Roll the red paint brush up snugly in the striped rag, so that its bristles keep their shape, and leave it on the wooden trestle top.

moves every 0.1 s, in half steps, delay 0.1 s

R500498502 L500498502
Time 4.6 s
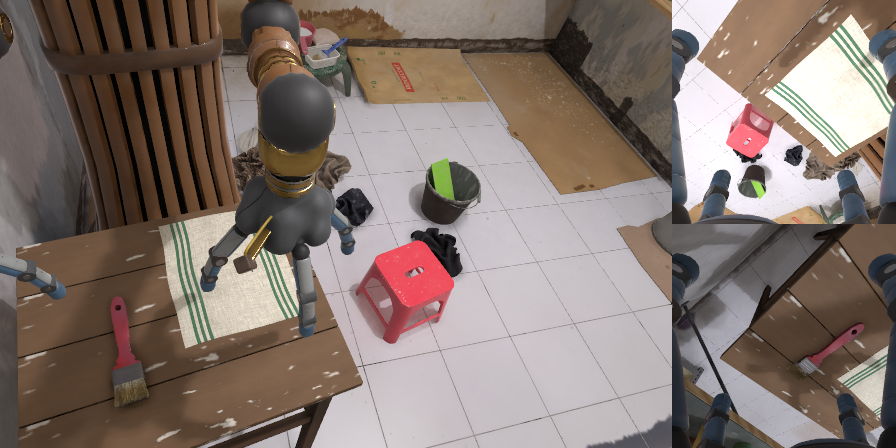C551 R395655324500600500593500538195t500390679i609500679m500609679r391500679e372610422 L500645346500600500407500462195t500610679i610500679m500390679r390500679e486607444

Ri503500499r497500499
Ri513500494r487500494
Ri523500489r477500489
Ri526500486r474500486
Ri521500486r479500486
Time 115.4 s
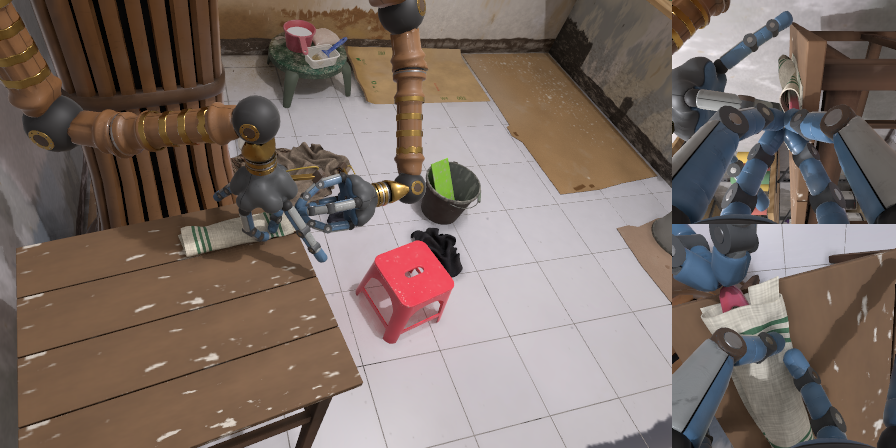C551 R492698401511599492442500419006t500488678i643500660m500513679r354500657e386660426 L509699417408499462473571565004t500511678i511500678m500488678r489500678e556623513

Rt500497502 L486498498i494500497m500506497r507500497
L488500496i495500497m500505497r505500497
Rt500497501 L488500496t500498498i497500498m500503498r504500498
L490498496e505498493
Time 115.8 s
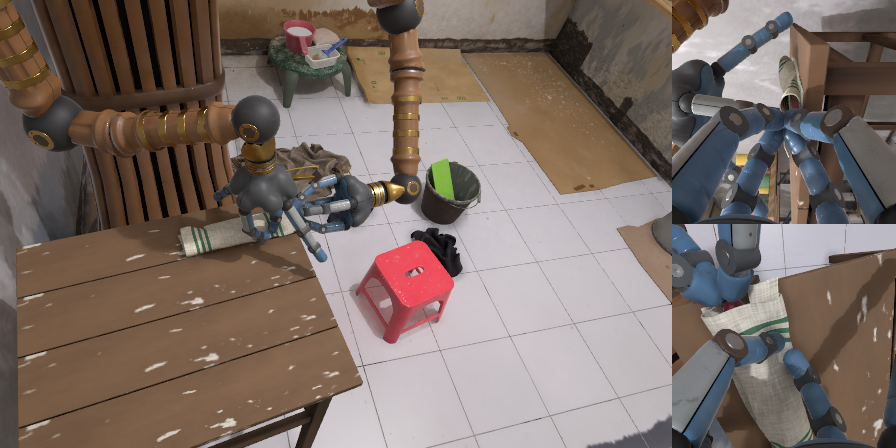C551 R492698402511599492442500419006t500488679i643500660m500513679r354500657e386660426 L507699417408499462473571565004t500511678i511500678m500488678r489500678e555623513

L492498499t500497499m500503499e505496495
Lt500497499e500500498
Lt500496499i495500498m500505498r505500498
L496498499t500501501i501500501m500500501r499500501
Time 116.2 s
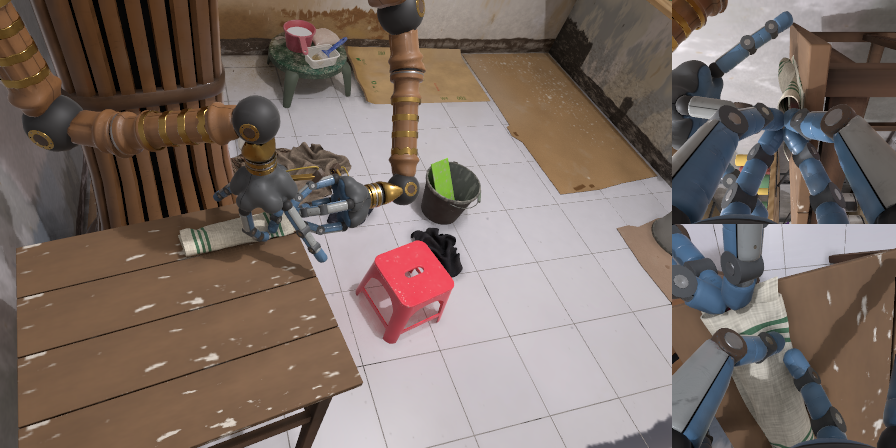C551 R492698401511599492442500419006t500487679i643500660m500513679r354500657e386659426 L506699416408499462473571565004t500512678i512500678m500488678r489500678e556623513

hold
hold
R498486500 L505498505
R498472498 L515496509t500499499
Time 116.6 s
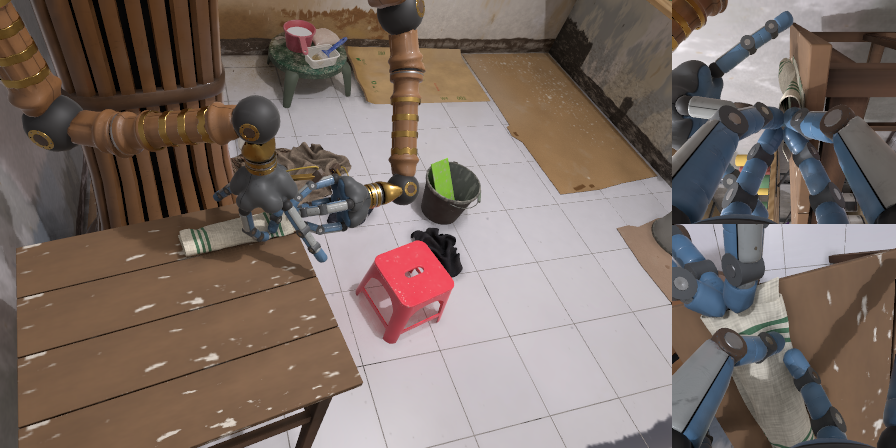C551 R492697401511599492442500419007t500486680i643500660m500513679r354500657e387659426 L506699416408499462473571565007t500513680i513500679m500486680r487500679e556623513

R501462496t500499500 L523494510
R501456494498502500500t500502499 L527494510
R500450490496510497500 L528494513
R494450487497516495500 L530494513
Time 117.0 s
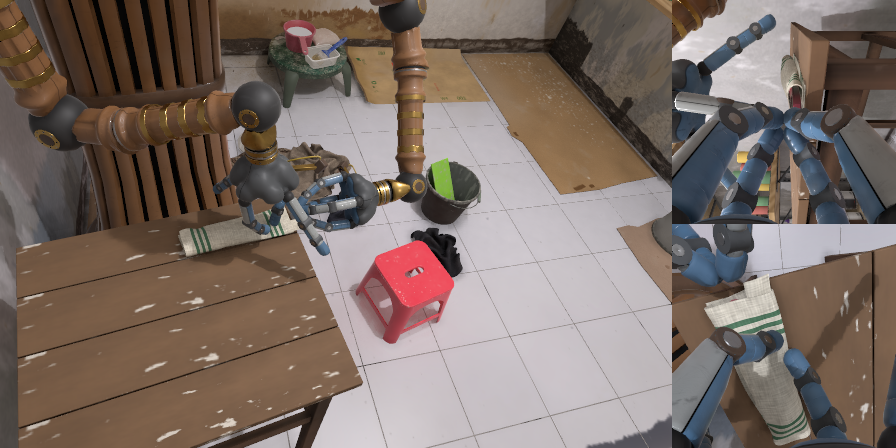C551 R492688400512599491439500421007t500487679i643500660m500513679r354500657e390659426 L512698419408499462473571565007t500513679i513500679m500486680r487500679e557621513

R489454482495516495500 L529494511e513490494
R485462477495516495500 L525496510
R487472478497514495500 L521498509
R491480480498510498500 L517498507
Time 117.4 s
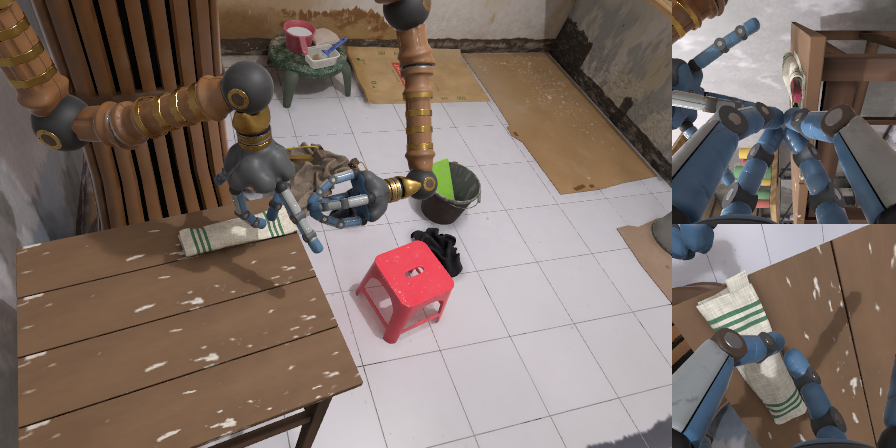C551 R490679395515598486430500429006t500487679i643500660m500513679r354500657e390659426 L519697421408500462473571565007t500513679i513500679m500486680r487500679e559620513

R494488489
R496494497498502500500
R498498502
hold
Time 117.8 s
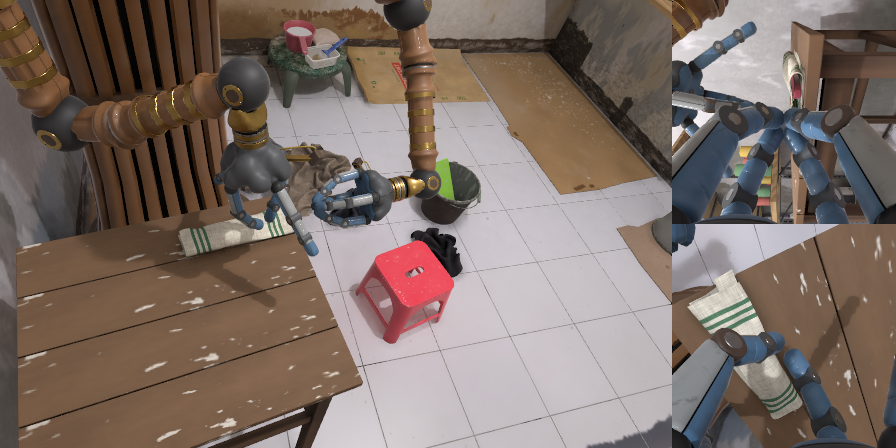C551 R490678393515598485428500431006t500487679i643500660m500513679r354500657e390659426 L520697421408499462473571565007t500513679i513500679m500486680r487500679e559620513

R496500499t500497500m500503500 L500496502t500502500i502500500m500499499r498500499
R490492488t500491500m500509500 L506492503t500508500i508500500m500493499r492500499
R482484477496500497500t500486500m500514500 L512488502t500511500i513500500m500487500r487500500
R477482468495500495500t500484500m500517501 L516486503t500516500i517500500m500483500r483500500
